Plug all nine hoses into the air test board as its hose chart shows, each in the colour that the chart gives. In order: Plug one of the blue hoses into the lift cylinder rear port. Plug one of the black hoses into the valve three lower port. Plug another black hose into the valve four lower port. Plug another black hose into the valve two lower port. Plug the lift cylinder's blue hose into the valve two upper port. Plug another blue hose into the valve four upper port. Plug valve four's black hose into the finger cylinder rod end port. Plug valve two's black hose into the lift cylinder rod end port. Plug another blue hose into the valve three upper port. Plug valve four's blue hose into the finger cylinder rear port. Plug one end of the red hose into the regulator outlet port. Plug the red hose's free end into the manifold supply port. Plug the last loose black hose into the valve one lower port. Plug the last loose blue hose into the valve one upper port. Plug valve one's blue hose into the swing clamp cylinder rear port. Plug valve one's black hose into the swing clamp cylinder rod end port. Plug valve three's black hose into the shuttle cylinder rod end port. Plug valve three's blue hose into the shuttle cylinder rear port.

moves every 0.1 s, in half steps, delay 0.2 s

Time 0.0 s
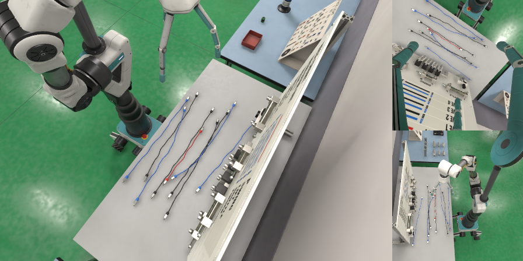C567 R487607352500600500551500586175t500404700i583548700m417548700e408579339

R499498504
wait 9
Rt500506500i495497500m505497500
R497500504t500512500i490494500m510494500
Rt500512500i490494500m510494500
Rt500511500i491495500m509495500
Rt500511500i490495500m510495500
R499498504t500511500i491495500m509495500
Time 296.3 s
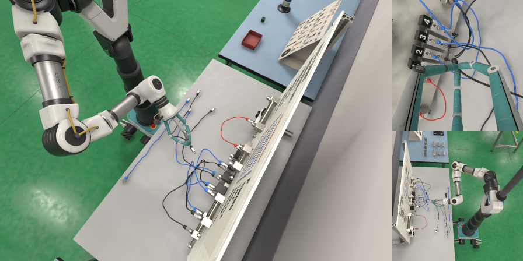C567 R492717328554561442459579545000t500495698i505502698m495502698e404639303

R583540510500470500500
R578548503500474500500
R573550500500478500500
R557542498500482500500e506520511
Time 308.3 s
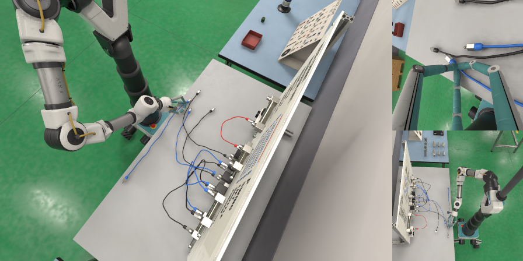C567 R482756401560567544446574460000t500495697i505502698m494502698e390659313

R504484501498504500500
R511462494498510500500
R520442489500520498500
R532422474500530498500
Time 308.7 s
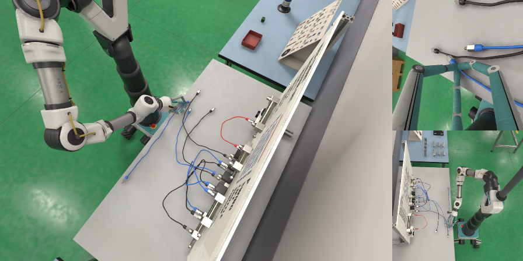C567 R483755401560567544446574461000t500495697i505502698m494502698e390658313

R538410463500540498500
R544402450500546498500
R545404442500548498500
R545406438498548498500
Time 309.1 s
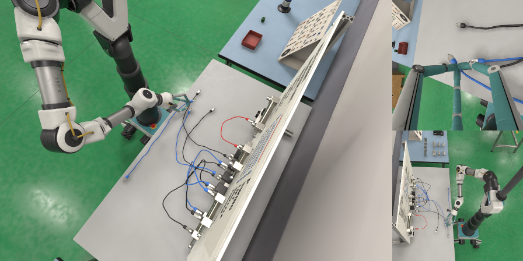C567 R488742395567566533441575471000t500496697i505502698m494502698e392653309

R546412434498548498500
R545422428498550498500
R546432422498550498500
R545444414499550496500
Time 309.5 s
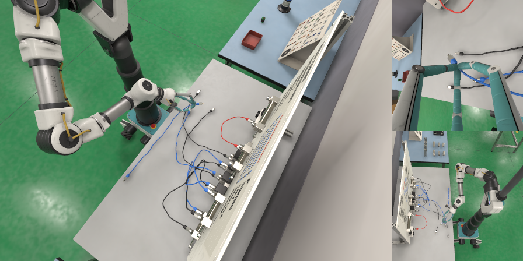C567 R496728383574566514435575488000t500496697i505502698m494502698e392649307

R543454409499550496500
R544460405500550498500
R544462405500548498500
R543470411498544498500
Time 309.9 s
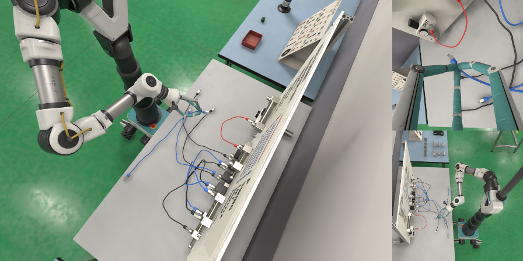C567 R504719367576565492436576506000t500496697i505502698m494502698e393648306

R540480419498538498500
R536496430498530498500
R533508440498522498500e514496500
R530516446500516500500
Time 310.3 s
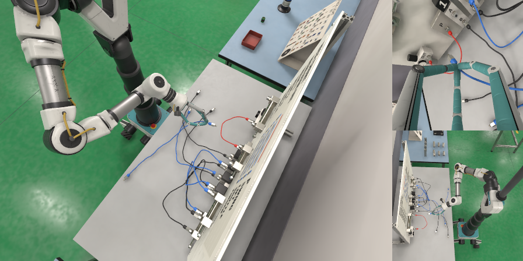C567 R510714351573564475440577521000t500496697i505502698m495502698e396648307

R527520449500512500500
R527522451500512500500
R527522451498512500500
R529522454498512500500
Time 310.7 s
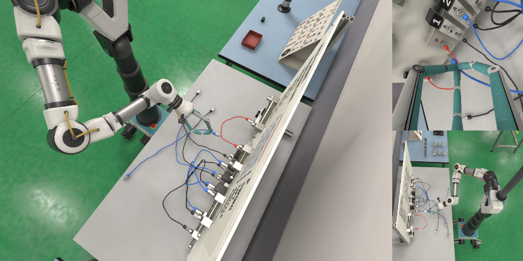C567 R515717341570564468442577527000t500496697i505502698m495502698e399648307

R529522452500510498500
R527522453500510498500
R524522457500510500500
R519516466500508500500
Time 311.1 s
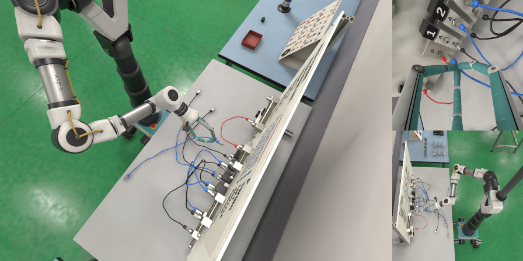C567 R520721332568563463444577530000t500496697i505502698m495502698e401649308

R516510476500506500500
R508504487
hold
hold
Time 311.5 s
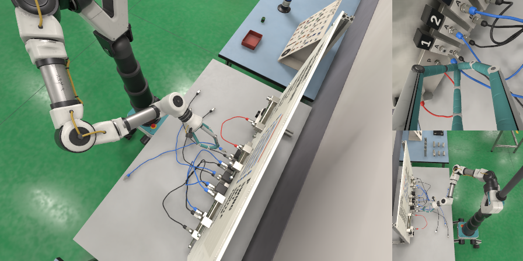C567 R523725326566563460446577533000t500496697i505502698m495502698e403649309

R500498502
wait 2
R506496501
R512494498
R519492497
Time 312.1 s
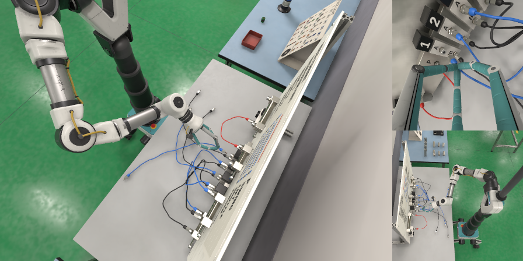C567 R523725325566563460446577533000t500496697i505502698m495502698e403649309

R521492495
R519494493498500498500
R517496492
R513500492495498493500
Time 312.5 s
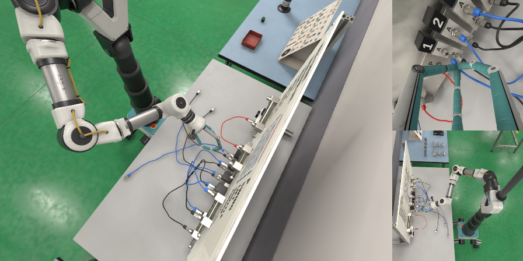C567 R526724324566563460446577533000t500496697i505502698m495502698e405649309

R509502493495496491500
R507502495495496493500
hold
Rt500513495
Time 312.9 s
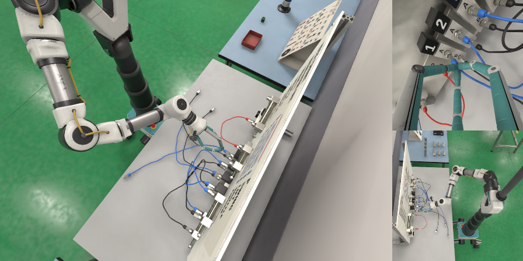C567 R528724323569560460448580531000t500496697i505503698m495503698e405650310

hold
hold
R507496495
R511496494
R518494490
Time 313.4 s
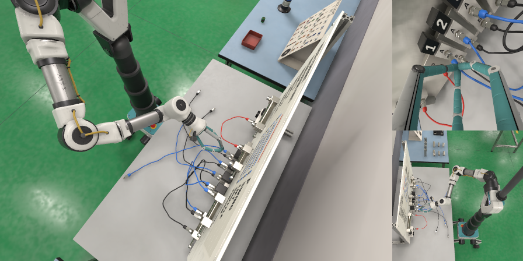C567 R528724323570559460448580530000t500496697i505503698m495503698e405650310

R520492489
R522490485
R525488483
R525488481498500498500
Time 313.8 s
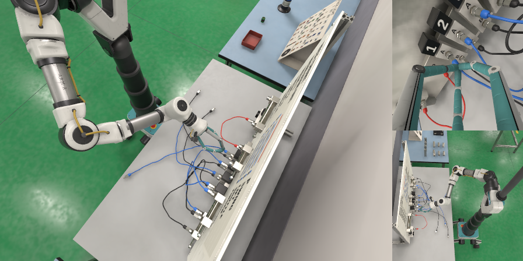C567 R529724322570560460448580530000t500497696i505504698m495504698e405650310

R523488481
R521490481
hold
Ri480484490
